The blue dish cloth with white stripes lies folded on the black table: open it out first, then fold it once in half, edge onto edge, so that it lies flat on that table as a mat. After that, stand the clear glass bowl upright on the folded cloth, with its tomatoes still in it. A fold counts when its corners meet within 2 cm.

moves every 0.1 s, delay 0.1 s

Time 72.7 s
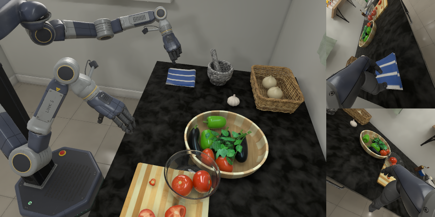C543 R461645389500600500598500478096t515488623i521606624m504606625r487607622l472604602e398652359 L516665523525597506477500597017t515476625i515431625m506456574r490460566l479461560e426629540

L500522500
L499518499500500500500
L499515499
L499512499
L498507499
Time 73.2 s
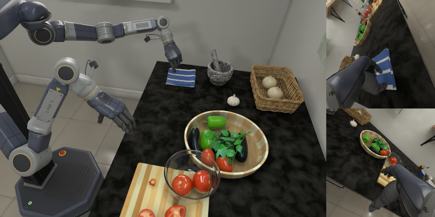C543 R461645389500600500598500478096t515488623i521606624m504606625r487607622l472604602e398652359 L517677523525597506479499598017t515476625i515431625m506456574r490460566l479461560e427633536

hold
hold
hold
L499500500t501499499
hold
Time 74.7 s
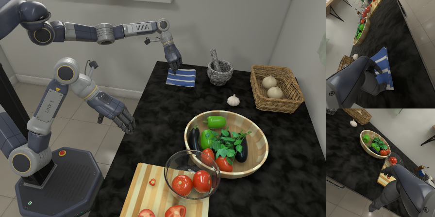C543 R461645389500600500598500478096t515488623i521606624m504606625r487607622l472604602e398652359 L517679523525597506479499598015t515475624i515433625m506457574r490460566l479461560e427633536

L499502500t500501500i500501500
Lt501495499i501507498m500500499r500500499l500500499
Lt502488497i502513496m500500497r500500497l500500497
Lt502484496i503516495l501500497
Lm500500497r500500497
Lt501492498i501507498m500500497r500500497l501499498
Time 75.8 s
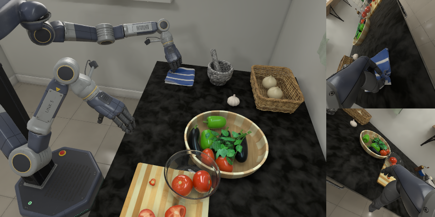C543 R461645389500600500598500478096t515488623i521606624m504606625r487607622l472604602e398652359 L518680523525597506479499598000t515463622i517446623m507456567r490460560l479460554e428633535

L498502500t501495499i501504499m500499498
Lt502490497i502510497r499499499l500499499
Lt502488496i502511496m500499499l500499499
Lr500499499
Lt501487496i501511496m500500499r500499499
Lm500500499
Li502512495r500499499
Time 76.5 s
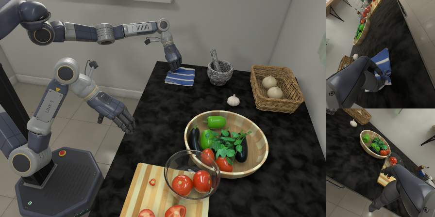C543 R461645389500600500598500478096t515488623i521606624m504606625r487607622l472604602e398652359 L518680523525597506479500598000t515462623i517447624m507455563r490458556l478459551e428633536

L499502500t502486495
hold
hold
L495494497
L492486495
L492483495
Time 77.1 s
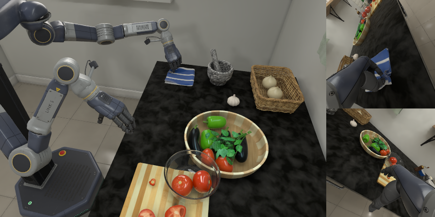C543 R461645389500600500598500478096t515488623i521606624m504606625r487607622l472604602e398652359 L517679522525597506479499598000t515462623i517447624m507455563r490457556l478459551e427634536

L493485496
L496491497
L498496499
hold
hold
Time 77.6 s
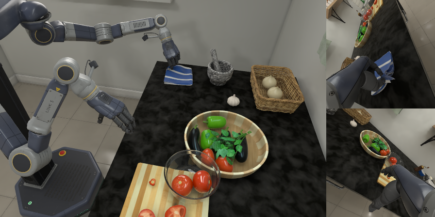C543 R461645389500600500598500478096t515488623i521606624m504606625r487607622l472604602e398652359 L515673521525597506479499598000t515462623i517447624m507455563r490457556l478459551e425634539

hold
Ri499500500m500493500r500499500
Ri497500500m500467494r500480501l501492504
Ri495500500m501445473r501448487l503463506
Ri495500500m502450457r502438457l507439486
Rm502473461r502459447l506448460
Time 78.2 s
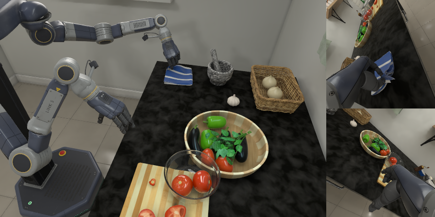C543 R461645389500600500598500478079t515488623i517605624m505559608r488566616l474578609e398652359 L515673521525597506479499598000t515462623i517447624m507455563r490457556l478459551e425634539

Rl504474456
Rm500498493r501499488
Rm500500495r501500498
Rr500500498l501500498
R499499500501500499500t500503501i500498501l501500498 L499498499
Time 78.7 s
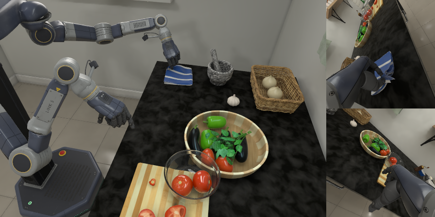C543 R461645389500600500598500478072t515488623i515605624m506544576r490540569l479538563e398652359 L515673521525597506479499598000t515462623i517447624m507455563r490457556l478459551e425634539

R502497505505500499500r500500498 L498492497499498501500
R506495512509500498500i500494502r500500498l500501497 L498485496498496501500
R510493519513500497500t500505501i500496501 L498479495497494502500
R512492524515500496500t500504501i500497501 L498475493496492503500
R513491525517500496500t500519503i500483503m500500498r500501498l500501498 L498473492496490503500
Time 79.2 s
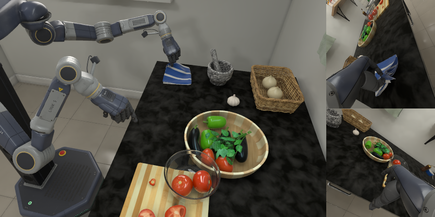C543 R465643396503599515598500478064t515493624i515600626m506544575r490540566l479539560e399652362 L515666519522597504472502596000t515462623i517447624m507455563r490457556l478459551e425633539

R513491525517500496500t500505500i500494500m500500499r500501500l500501500 L498473491496490503500
R514492526517500496500t500507499i500493499l500500501 L498474490495489503500
R514493526518500496500t500497499i500503499m500500501r500500501l500499501 L498475489495488504500i501513495e499493503
R514495526517501496500t500515500i501486500m500500499r500500498l500500498 L498478488494487504500e499494504
R513498526516501496500t500503499i500496499m500500501r500499500l501500500 L497481486493486504500
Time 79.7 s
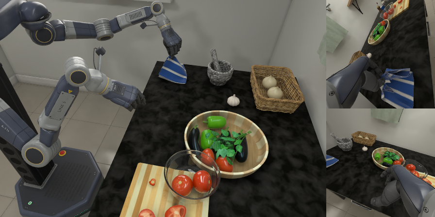C543 R474638412510588546598500478050t515503625i515591626m506544574r490540566l479539560e401655370 L514653514515599499452508587000t514462623i517447624m507455563r490457556l478459551e425630541

R513500525515500496500t500506499i500495499r500500501 L497483485493485505500
R512501523514500497500t500502499i500498499m500500501r500500501l500500501 L497485485493484505500
R511501521513500497500t500520498i501481498m500500497r500501498l500500498 L497486484493484505500t503485495
R510501521512500497500t500504500i500495500m500499500r499500500l499500500 L497488484493485505500
R510501520511500497500t499500500i500499500m500500501r500500501l500500501e496506508 L497489483493485504500
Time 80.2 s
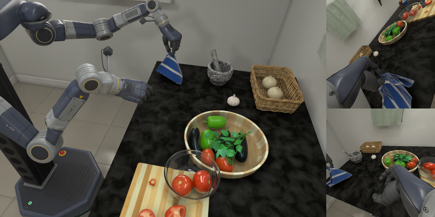C543 R482638427515572568598500478023t515520624i516572625m506544573r490541565l479539559e400660377 L513644506507599489428513568000t513462623i517447624m507455563r490457556l478459551e424630542

R510500519511501497500t499498501i499503501e496505507 L496490483493484504500i502513495
R509500518510501497500t500505500i500495500m500501500r501500500l501500500 L496490483493484505500
R508501517509500497500t500502500i499498500 L496491482493485505500i503514494
R507501516509500498500t500507499i500493499 L496492481494485505500
R507500514508500498500t500503500i500498500r499500500 L496493482494485505500
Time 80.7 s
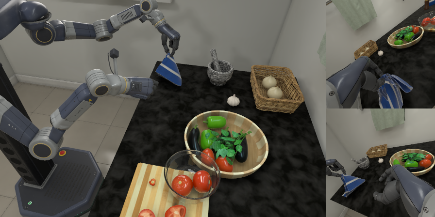C543 R488638438518557580598500478023t515520624i515572625m506544574r491540566l479539560e398663382 L511640496503597478410513542000t513462623i518448624m507455563r490457556l478459551e423632542

R507500513507500498500t501506499i501494499 L496493482493485505500e502499498
R506500513507501498500t500501500i500499500 L496495481493485505500t503485495e503497498
R505500512506501499500t500504499i500495499 L496495481493485505500
R504500510505500499500t501513497i501488497m500500497r500501498l500500498 L495496481493484505500
R504500509504500499500t500501500i499500500m500499500r500500501l500500501 L495497481494485505500
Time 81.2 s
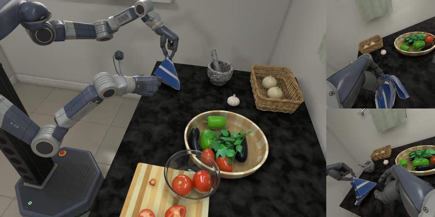C543 R492638446520546586597500478014t515527624i516566625m506544574r490540566l479539559e398664386 L510637486502594466401507513000t513462623i519448625m507455563r490457556l478459551e424631541

R504500508503500499500t501509498i501492498m500499499r500500499l500500499 L496498482494486504500
R503500506502500499500t499495502i499505502m500500502r500500501l500500501 L497498485495489503500
R501499504t500502500i500498500m500500501r500500499l500500499 L497499489496492503500
R499499502501500500500t499494502i499506502r500500501l500500501 L497499494498495502500
Rm500500501
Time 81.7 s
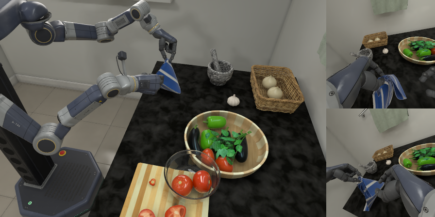C543 R494638449520543588598500478007t515531623i516563625m506543574r490540565l478539559e398664388 L509636478504591458400501492000t513462623i519448625m507455563r490457556l478459551e426632538

hold
hold
hold
hold
hold
hold
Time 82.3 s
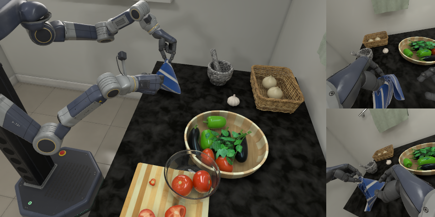C543 R494638450520542589598500478012t515527625i515566626m506543574r490540566l478539560e398664388 L508636478504591458400500491000t513462623i519448625m507455563r490457556l478459551e426632538

hold
R496501497t500499500 L497486499500500499500
R493502496t500498500i499502500 L495472499500500498500
R491503495 L493462498501500497500e505478502
R490504495t500497500i500503500 L492458498501500496500
R490505494 L492456498500500496500
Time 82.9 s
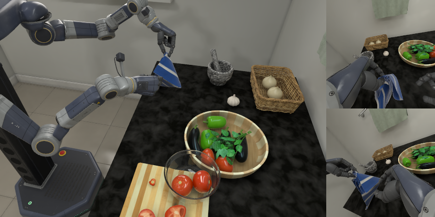C543 R492639448520542589598500478014t515526625i515568626m506543574r490540566l478539560e396666388 L507626478506591458400503491000t513462623i519448625m507455563r490457556l478459551e428626538

R490504494500500499500t500497500i500502500 L493455498500500497500
R490504494 L493455498501500497500
R490505494i500502500 L492456498501500496500e504471498
R490505495 L492457498500501496500e502470498
R491504495t501498500i500502500 L493458499500500497500e503474494
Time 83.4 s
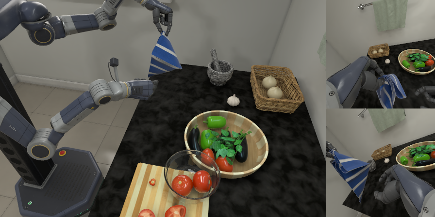C543 R487642445520542588598499478019t514523624i515570626m506543574r490540566l478539560e391670386 L504602477513590459401510491000t513461623i519448625m507455563r490457556l478459551e431612537

R492503496 L494466498500500497500e504479492
R494502496t500499500 L495476498e501485496
L497487499
R498500499
hold
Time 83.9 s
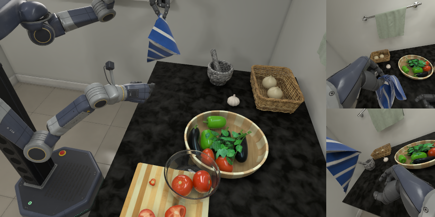C543 R484644444520542588598500478022t515521624i515572626m506543574r490540566l478539560e388672386 L502586477516590459401514491000t513461623i519448625m507455563r490457556l478459551e431602535

L499499499
hold
hold
hold
hold
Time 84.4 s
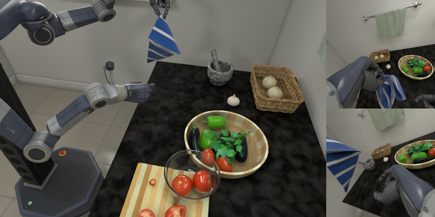C543 R484644444520542588598500478022t515521624i515572626m506543574r490540566l478539560e388672386 L502586477516590459401513491000t513461623i519448625m507455563r490457556l478459551e431602535

hold
hold
hold
hold
hold
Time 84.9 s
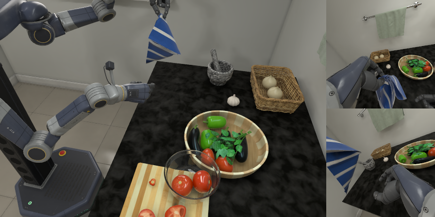C543 R484644444520542588598500478022t515521624i515572626m506543574r490540566l478539560e388672386 L502586477516590459401514491000t513461623i519448625m507455563r490457556l478459551e431602535

hold
hold
hold
hold
hold
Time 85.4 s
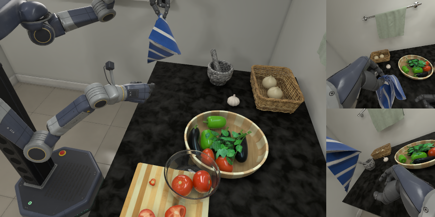C543 R484644444520542588598500478022t515521624i515572626m506543574r490540566l478539560e388672386 L502586477516590459401513491000t513461623i519448625m507455563r490457556l478459551e431602535

hold
hold
hold
hold
hold
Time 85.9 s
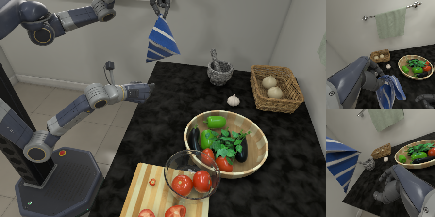C543 R484644444520542588598500478022t515521624i515572626m506543574r490540566l478539560e388672386 L502586477516590459401513491000t513461623i519448625m507455563r490457556l478459551e431602535

hold
hold
hold
hold
hold
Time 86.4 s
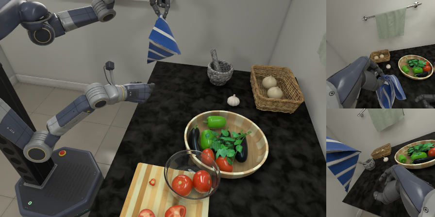C543 R484644444520542588598500478022t515521624i515572626m506543574r490540566l478539560e388672386 L502586477516590459401513491000t513461623i519448625m507455563r490457556l478459551e431602535

hold
hold
hold
hold
hold
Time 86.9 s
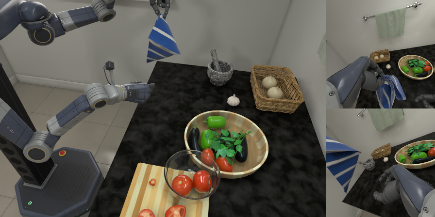C543 R484644444520542588598500478022t515521624i515572626m506543574r490540566l478539560e388672386 L502586477516590459401513491000t513461623i519448625m507455563r490457556l478459551e431602535

hold
R498497503502502502500 L499499499500495499500
R497495506504504504500t500499500i500501500 L499499499500489499500
R497493507505506505500 L499499499501485500500
R497492508505507506500 L499498498501483500500
R496491509505507507500 L500499497500483500500
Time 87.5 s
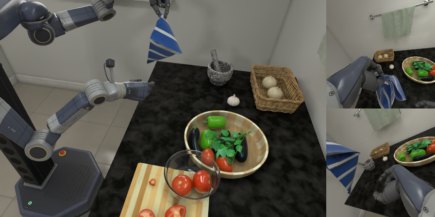C543 R484642446523539589596506473022t515521624i515573626m506543574r490540566l478539560e388672388 L502587477522590462404514477000t512461623i519448625m507455563r490457556l478459551e431600535

R497491509506507507500t500499500i500501500 L500499497500483500500
R497491509506507506500 L500499498500482500500
R496491509506506506500 L500499497500482500500
R496492509506506506500 L501499497501483500500i500514494
R497492509505506506500 L501499498501484500500
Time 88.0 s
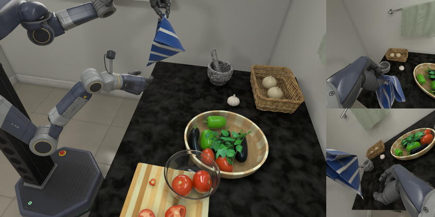C543 R483638452530532590590521462024t515520624i515574626m506543574r490540566l478539560e391671393 L503586476533590471417514447000t512461623i519448625m507455563r490457556l478459551e433594529

R497493507504505505500 L500499498500486500500e506496484
R497495505503504504500 L499499498500490500500t506485495
R498497502 L499499499500495500500
hold
R499499500
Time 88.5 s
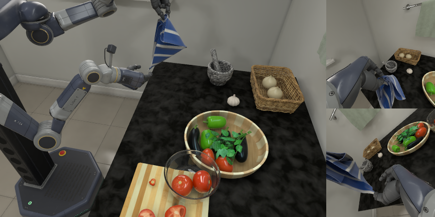C543 R482635455535529589585531457024t515520624i515574626m506543574r490540566l478539560e393669396 L504586476539590479430514430000t510461623i517447625m507455563r490457556l478459551e436592523

hold
hold
hold
hold
hold
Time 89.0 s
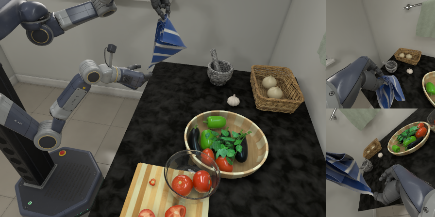C543 R482635455535529589585531457024t515520624i515574626m506543574r490540566l478539560e393669396 L504586476539590479430514430000t510461623i517447625m507455563r490457556l478459551e436592523

hold
hold
hold
hold
hold
